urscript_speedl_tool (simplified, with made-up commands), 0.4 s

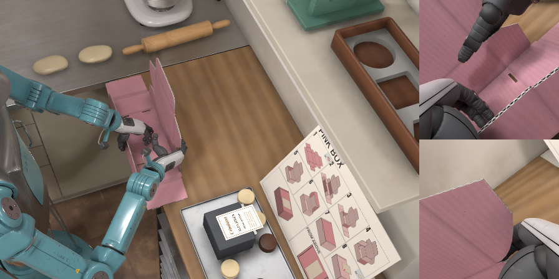R -56 1354 906, -23 23 95, 94 31 16, 50, tips 15 14 125, 21 79 125, 4 79 125. L -157 1426 926, 0 100 -1, -93 0 -37, 61, tips 15 -7 124, 20 -82 125, 3 -82 125. Base. Camera 2353, 5 83 56, 100 -6 0

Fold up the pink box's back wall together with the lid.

right: speedl(in_tool([-0.019, -0.024, -0.003, 0.05, -0.04, -0.32]), a=5)
right: rq_move(128)
right: set_thumb([0.000, 0.000, 0.000])
right: set_index([0.000, 0.000, 0.000])
right: set_middle([0.000, 0.000, 0.000])
left: speedl(in_tool([0.000, 0.000, 0.000, 0.00, 0.00, 0.00]), a=5)
left: rq_move(100)
left: set_thumb([0.000, 0.000, 0.000])
left: set_index([0.000, 0.000, 0.000])
left: set_middle([0.000, 0.000, 0.000])
set_base([0.000, 0.000, 0.000])
